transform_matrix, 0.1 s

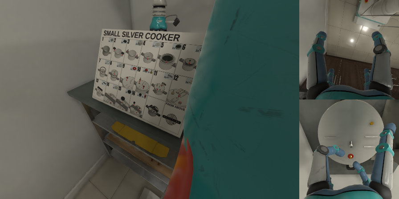R 383 -612 181, -1 0 -100, 71 71 0, 31, tips 0 -22 111, 92 0 112, 0 22 111, -92 0 112. L 303 297 157, 0 0 -100, -50 -87 0, 126, tips 0 73 123, 73 0 123, 0 -73 123, -73 0 123. Base. Head -60 38. Camera 122 -75 289, 39 -68 -62, -87 -50 0
right matrix: -0.705 0.709 -0.005 0.383 0.709 0.705 -0.002 -0.612 0.002 -0.005 -1.000 0.181; gripper: 0.031; thumb: 0.000 -0.022 0.111; index: 0.092 0.000 0.112; middle: 0.000 0.022 0.111; ring: -0.092 0.000 0.112
left matrix: 0.866 -0.499 -0.003 0.303 -0.499 -0.866 0.002 0.297 -0.004 0.000 -1.000 0.157; gripper: 0.126; thumb: 0.000 0.073 0.123; index: 0.073 0.000 0.123; middle: 0.000 -0.073 0.123; ring: -0.073 0.000 0.123
base: 0.000 0.000 0.000
head: -1.046 0.662

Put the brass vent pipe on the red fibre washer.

right matrix: -0.705 0.709 -0.002 0.382 0.709 0.705 -0.002 -0.612 0.000 -0.003 -1.000 0.182; index: 0.096 0.000 0.108; ring: -0.096 0.000 0.108
left matrix: 0.866 -0.499 0.000 0.301 -0.499 -0.866 0.002 0.298 -0.001 -0.002 -1.000 0.157
base: -0.033 0.000 -0.001
head: -1.044 0.663
